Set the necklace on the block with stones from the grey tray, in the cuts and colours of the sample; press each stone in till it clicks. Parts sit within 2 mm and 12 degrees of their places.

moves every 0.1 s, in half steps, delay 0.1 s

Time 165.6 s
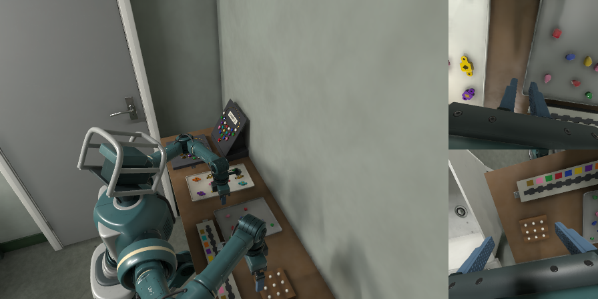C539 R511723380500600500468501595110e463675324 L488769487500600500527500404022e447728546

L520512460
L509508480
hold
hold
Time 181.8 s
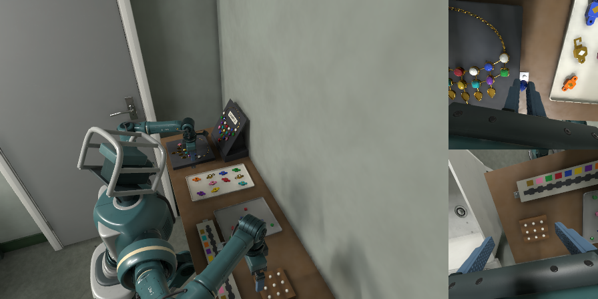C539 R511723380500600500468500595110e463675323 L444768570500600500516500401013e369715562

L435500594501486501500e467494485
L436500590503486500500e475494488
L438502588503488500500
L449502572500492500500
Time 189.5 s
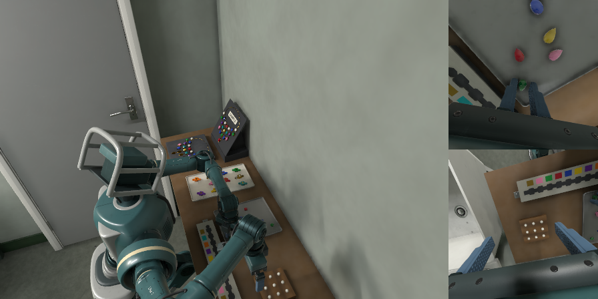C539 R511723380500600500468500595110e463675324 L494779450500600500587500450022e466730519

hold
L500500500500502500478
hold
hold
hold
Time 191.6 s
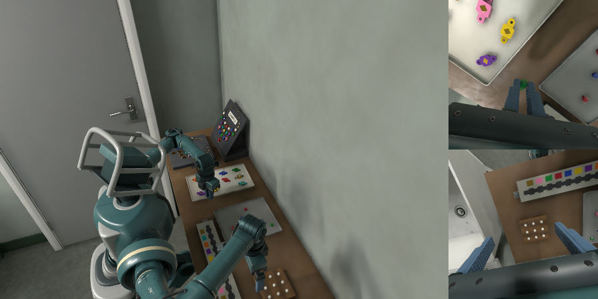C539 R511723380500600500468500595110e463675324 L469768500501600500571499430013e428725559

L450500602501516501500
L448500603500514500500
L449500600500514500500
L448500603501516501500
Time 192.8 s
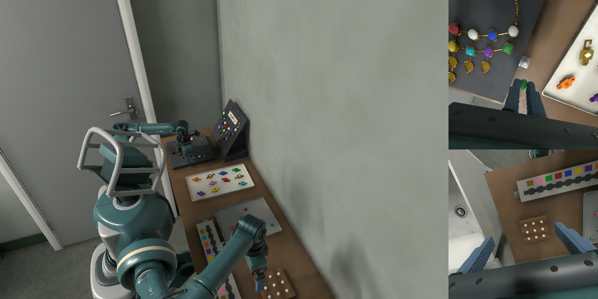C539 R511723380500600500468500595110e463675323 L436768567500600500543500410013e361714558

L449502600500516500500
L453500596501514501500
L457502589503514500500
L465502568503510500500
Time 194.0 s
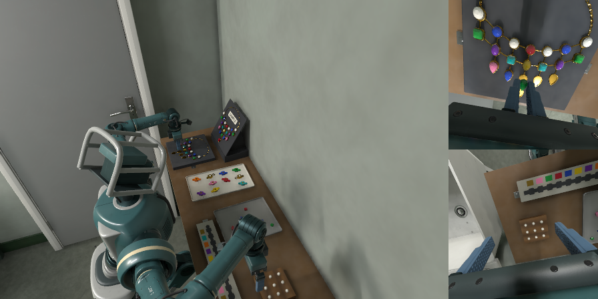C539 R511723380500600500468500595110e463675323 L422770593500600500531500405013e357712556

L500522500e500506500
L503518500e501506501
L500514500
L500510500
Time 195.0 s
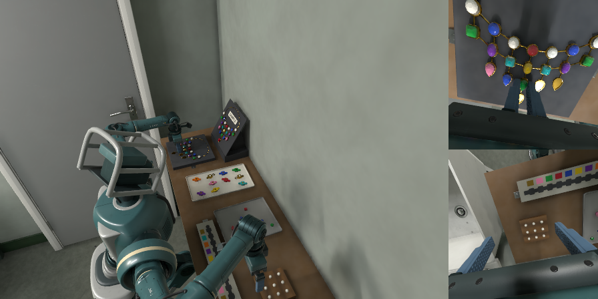C539 R511724380500600500468500595110e463675323 L422774593501600500532500405013e357713556

L499498499
hold
hold
L500502500
L500504500500500500515
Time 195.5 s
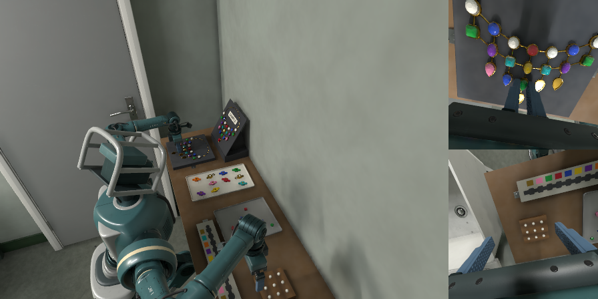C539 R511723380500600500468500595110e463675324 L422774593500600500532500405013e357713556

L500504500500500500506
hold
hold
L500498500
L500484500
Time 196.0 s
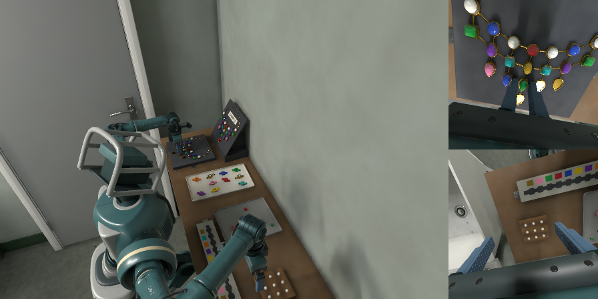C539 R511723380500600500468501595110e463675324 L422774593500600500532500405019e357713556

L501470499
L509470489500496500500
L521478475500492500503
L543486452500488500500
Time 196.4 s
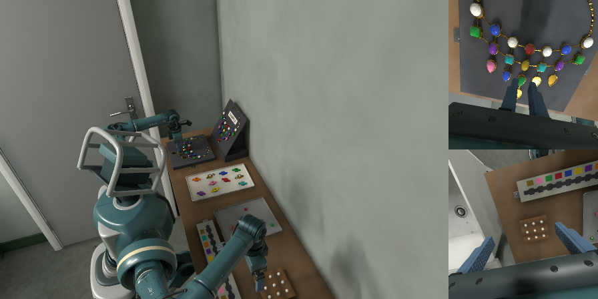C539 R511723380500600500468501595110e463675324 L424769591500600500534500406019e357713556

L560492433500482500500
L571496420499478501500
L574498415499478501500
L575498413500478500500
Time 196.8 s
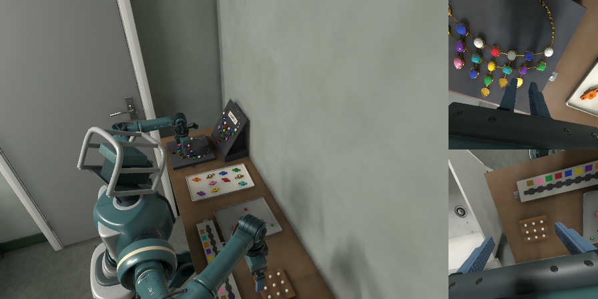C539 R511723380500600500468501595110e463675324 L436768577500600500545500411022e362714559

L577498412500476500500
L575500413500476500500
L578500411497476500500
L577500412497476500500
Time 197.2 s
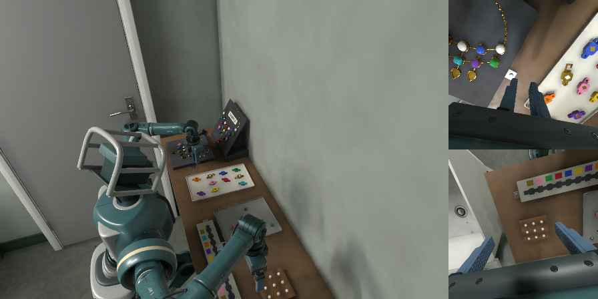C539 R511723380500600500468501595110e463675324 L454768557500600500561500421022e379718565

L578500413500476500500
L578500413500476500500e600516508
L577500412500476500500e606508499
L575500413500474500500
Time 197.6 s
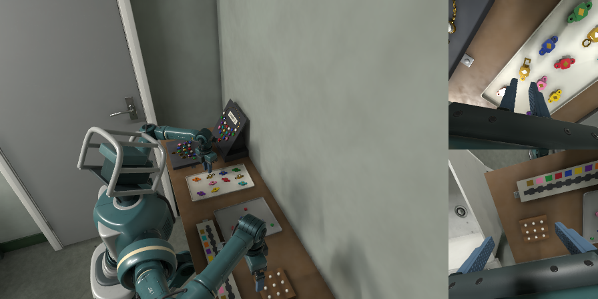C539 R511723380500600500468501595110e463675324 L468768541500600500573500431022e395722566

L575500413500476500500
L576500415499476499500
L577500412499476499500
L577500412500476500500
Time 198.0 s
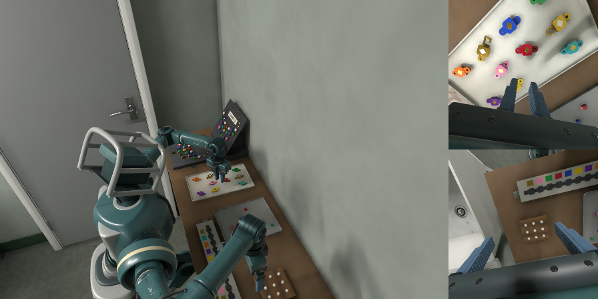C539 R511723380500600500468501595110e463675324 L486768520500600500585500447022e424724561

L575500413500476500500
L577500412499476499500
L577500412499476499500
L575500413500476500500
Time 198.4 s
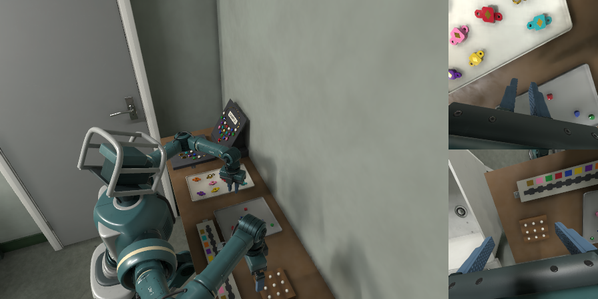C539 R511723380500600499468501595110e463675324 L502768502499600500593501462022e445725549

L577500412500476500500
L577502412500478497500
L576504415500478497500
L572508419499478499500
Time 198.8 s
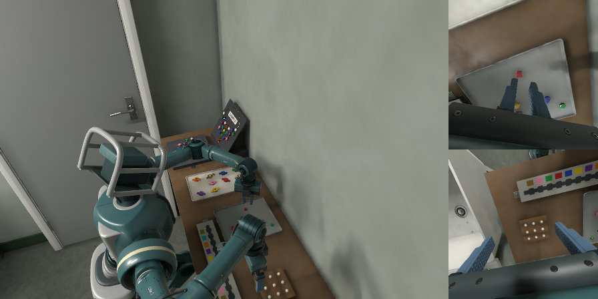C539 R511723380500600499468501595110e463675324 L518768484499600500598501479022e461724531

L566512424499480499500
L551512444501484499500
L534510466501490499500
L516506485
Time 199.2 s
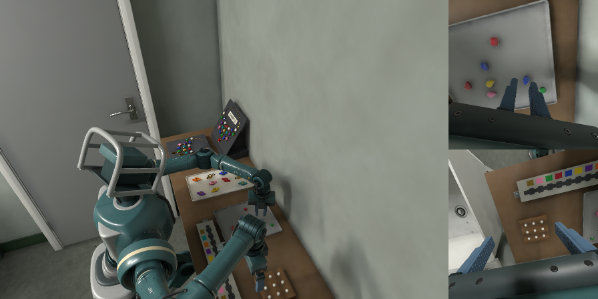C539 R511724380500600500468501595110e463675324 L528770471499600501600501490022e469723515

L506504495499498499500
hold
hold
hold
hold
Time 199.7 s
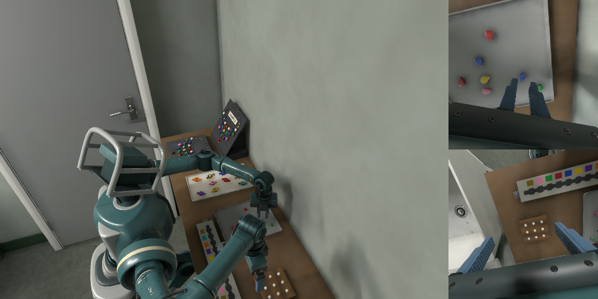C539 R511723380500600500468501595110e463675324 L529771470500600500600500491022e469724514

L499514501500506500500
L499528501500512500500
L500536503
L501534501
L500524500
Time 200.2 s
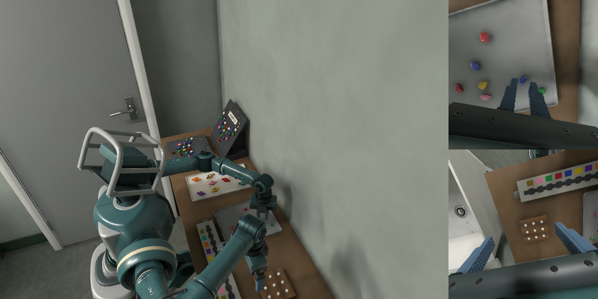C539 R511723380500600500468500595110e463675324 L529776471500600500599500486022e468727515

L500514500
L500506500
hold
hold
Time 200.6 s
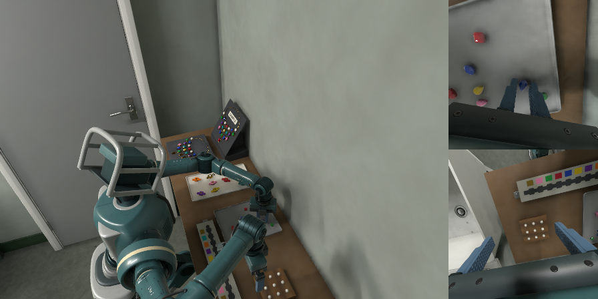C539 R511723380500600500468500595110e463675324 L529779471500600500599500486022e468728515

hold
L500500500
L500502500500500500478
hold
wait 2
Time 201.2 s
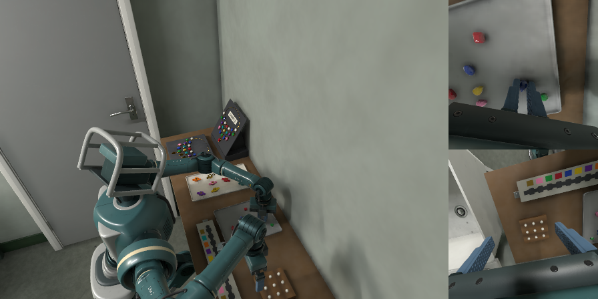C539 R511723380500600500468500595110e463675324 L529779471500600500599500486013e468728515

L500498500
L500484500
L499468501500502500500
L490458510499504499500
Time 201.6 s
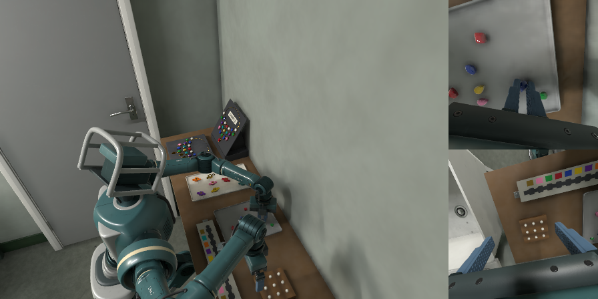C539 R511723380500600500468500595110e463675324 L529776471500600500599500486013e468726515

L478458523500506500500
L460464545500512500500
L444474563500518500500
L432486577499522501500
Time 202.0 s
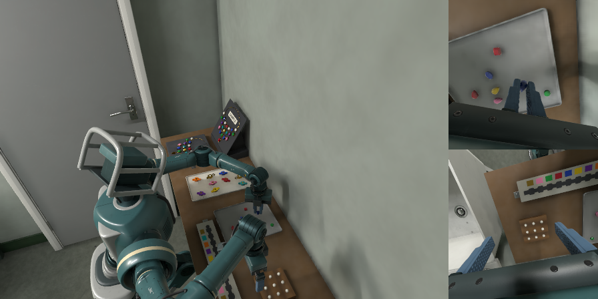C539 R511724380500600500468500595110e463675324 L521769479501600500597499477013e463724527

L428492581500522503500
L425498584500522503500
L425500584501524501500
L426502582500524500500
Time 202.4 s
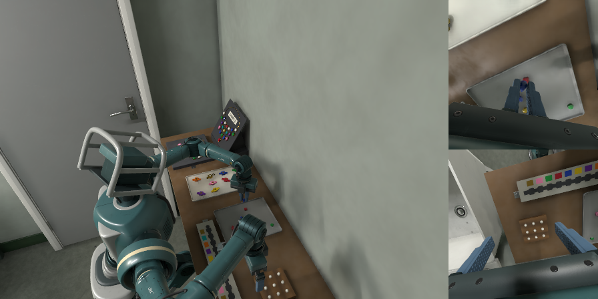C539 R511723380500600500468500595110e463675324 L508768494500600500593500464013e453725540

L425500584500524500500
L425502584500522503500
L426502582500522503500
L426502582501524501500
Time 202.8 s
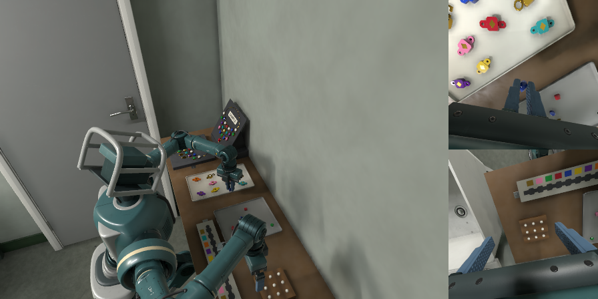C539 R511723380500600500468500595110e463675324 L493768512500600500586500449013e436725555

L427500582500524500500
L426500582500522500500
L426500582500522500500
L426500582501522501500
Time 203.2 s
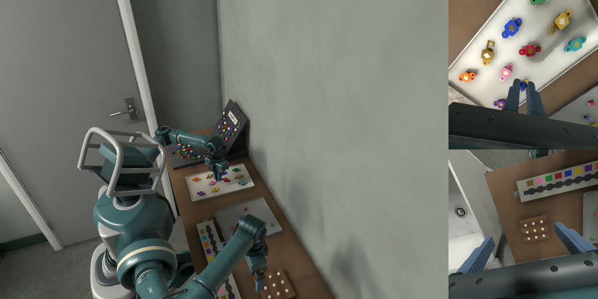C539 R511723380500600500468500595110e463675324 L475768531501600500575499434013e409724565

L426500582501522501500
L426500582501524501500
L427500582500524500500
L428500581500522500500
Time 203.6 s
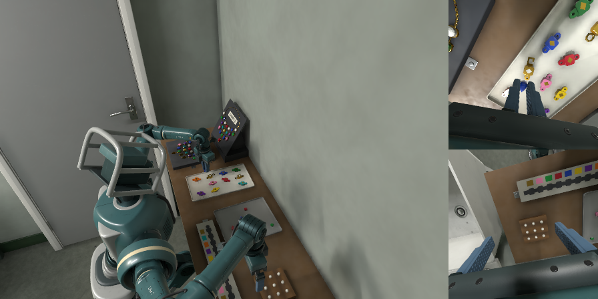C539 R511723380500600500468500595110e463675324 L460768548500600500562500422013e387720566

L428500584500522500500
L426500585500524500500
L425500584500524500500
L428500581501522501500
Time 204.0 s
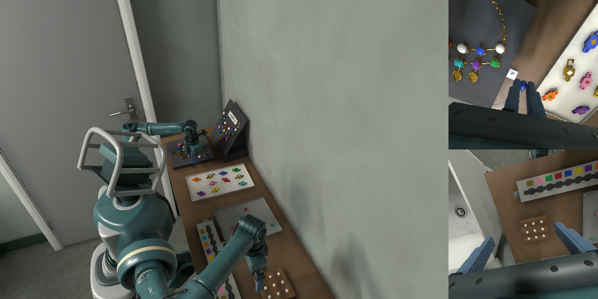C539 R511723380500600500468500595110e463675324 L447768564500600499551499414013e373717563

L428500581501522501500e443488477
L429502580501522501500e453496479
L435502571501520499500
L452500554501516499500
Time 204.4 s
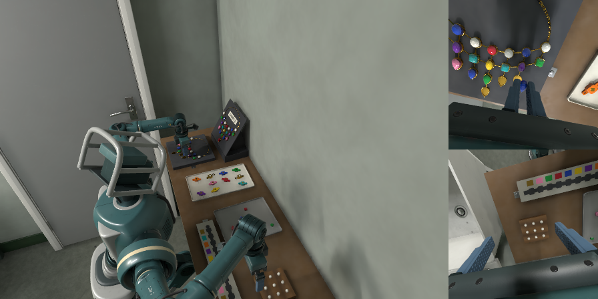C539 R511723380500600500468500595110e463675324 L430768582500600500535500406013e359714557

L469500534500510500500
L487500515501506501500
hold
L500500500
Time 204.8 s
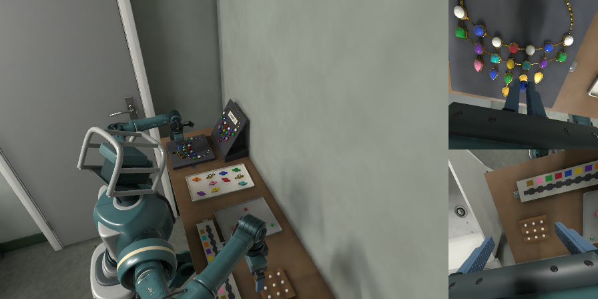C539 R511723380500600500468500595110e463675324 L426768587500600500530500405013e357713556

hold
L500502500
L500512500
L500522500
L500526500
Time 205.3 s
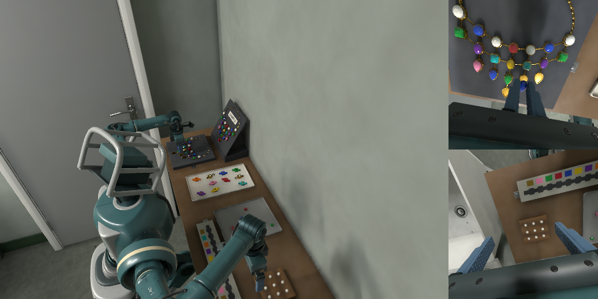C539 R511723380500600500468500595110e463675324 L426770587500600500530500405013e357713556

L500522500
L500518500
L501514501
L501510501
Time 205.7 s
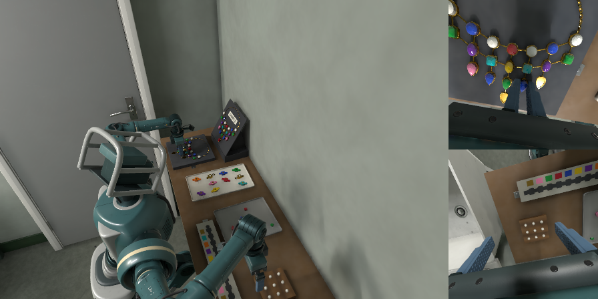C539 R511723380500600500468500595110e463675324 L426774587500600500530500405013e357713556

L500510500
hold
hold
L500504500
L500500500
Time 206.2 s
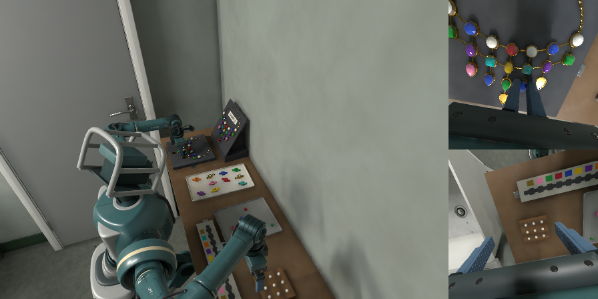C539 R511724380500600500468500595110e463675324 L426774587500600500530500405013e357713556

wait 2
L500502500
L500504500500500500514
L500504500500500500506
hold
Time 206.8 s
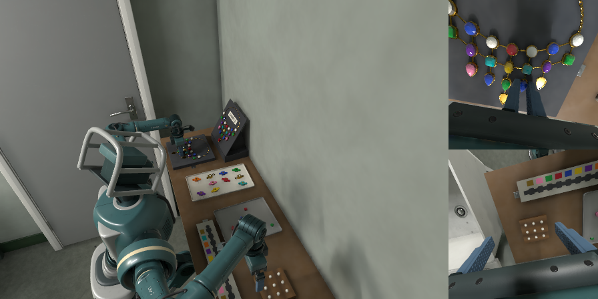C539 R511723380500600500468500595110e463675324 L426774587500600500530500405018e357713556

hold
L500498500
L500484500
L501470499
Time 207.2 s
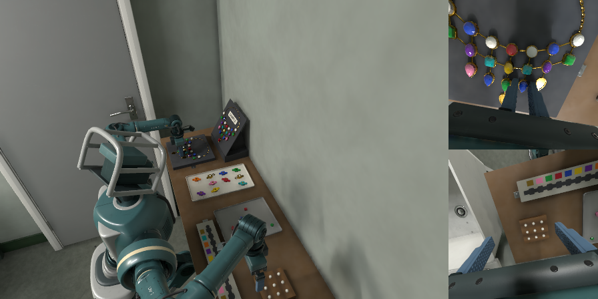C539 R511723380500600500468501595110e463675324 L426774587500600500530500405019e357713556

L507468488500498500500
L518476472500496500503
L536484447500496500500
L549492424499494501500
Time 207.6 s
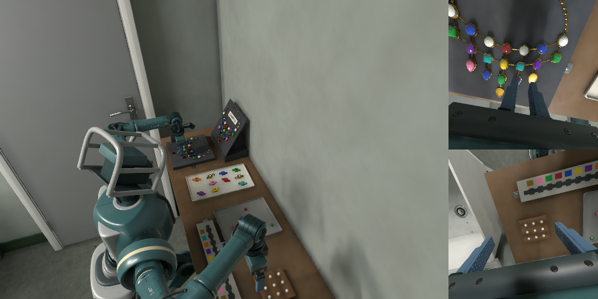C539 R511723380500600500468501595110e463675324 L430768581500600501532501405022e358713557

L560496409497492500500
L563498403499492499500
L563498400500492500500
L563500400499492501500
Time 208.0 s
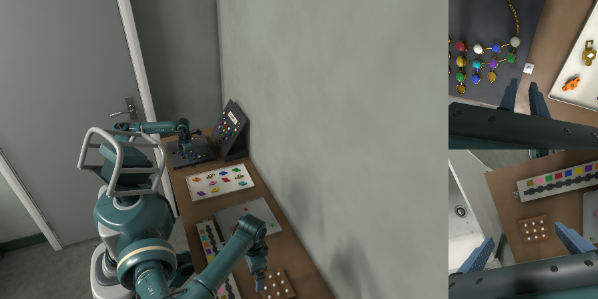C539 R511723380500600500468501595110e463675324 L442768561500600500538500407022e367715561

L564500402499490501500
L564500402500490500500
L564500402500492500500e597520522
L564500402499492499500
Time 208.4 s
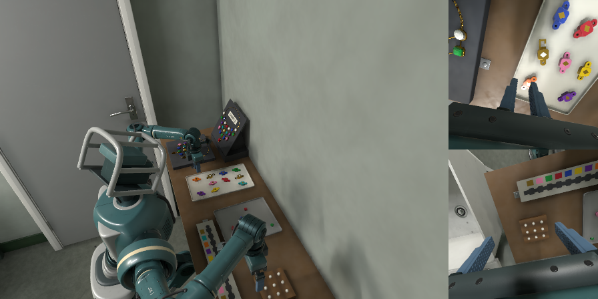C539 R511723380500600500468501595110e463675324 L454768543500600500543501410022e380719565

L563498403499492499500
L563500403500490500500
L563500403500490500500
L566500400497492500500
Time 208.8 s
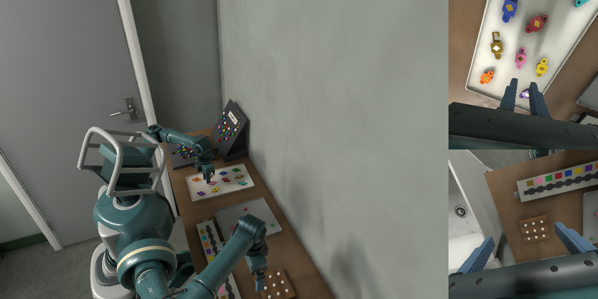C539 R511723380500600500468501595110e463675324 L467767522500600501549501413022e404723566

L564500402497492500500e617508464
L564500402500490500500e616502454
L564500402501490499500
L564500402499492499500
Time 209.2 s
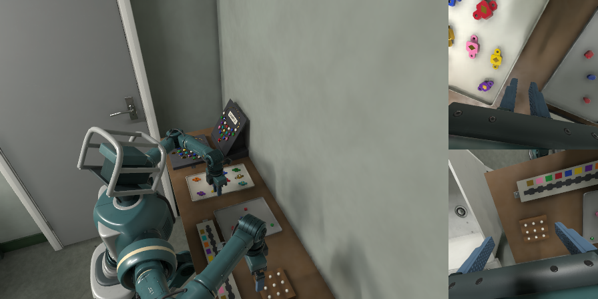C539 R511723380500600499468501595110e463675324 L483767499500600501555501416022e435725555

L563500400499492499500
L563500403500492500500
L564502402500492500500
L564506402499492499500
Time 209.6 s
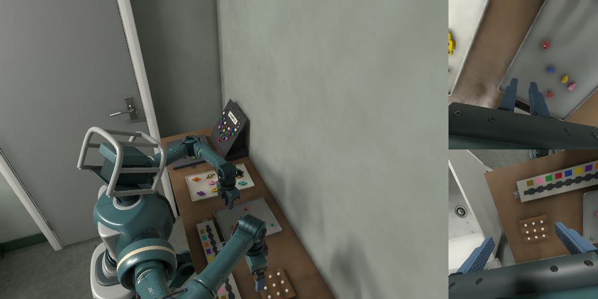C539 R511723380500600499468501595110e463675324 L496768478499600500560501420022e454725539

L560510406499492499500
L555514416499492499500
L543514435499494499500
L528514460
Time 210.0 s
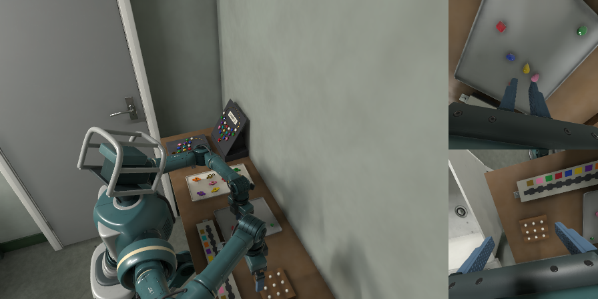C539 R511724380500600500468501595110e463675324 L507770461499600500564500423022e465726522

L513508482
hold
hold
hold
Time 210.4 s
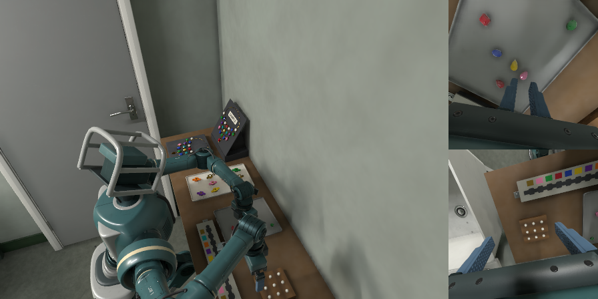C539 R511723380500600500468501595110e463675324 L508771458500600500564500423022e466726520

L500514500
L499528499
L499534499
L500530500
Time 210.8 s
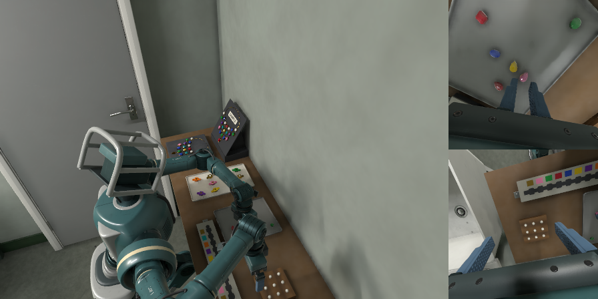C539 R511723380500600500468500595110e463675324 L508776458500600500564500423022e466728520

L500522500
L500514500
hold
L501502501
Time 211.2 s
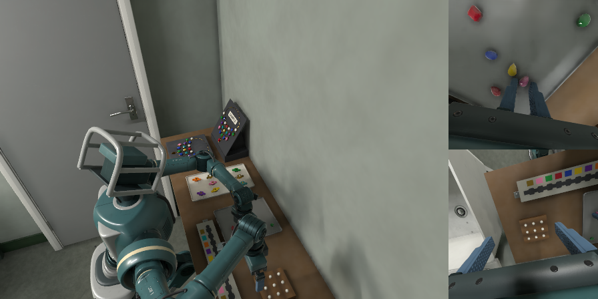C539 R511723380500600500468500595110e463675324 L508779458500600500564500423022e466730520

hold
hold
L500500500500500500478
hold
hold
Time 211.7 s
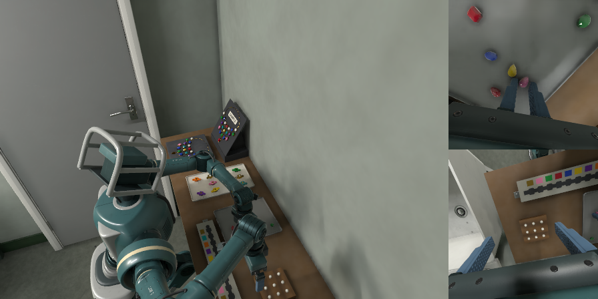C539 R511723380500600500468500595110e463675324 L508779458500600500564500423015e466730520

hold
L500498500
L500486500
L499470501500502500500
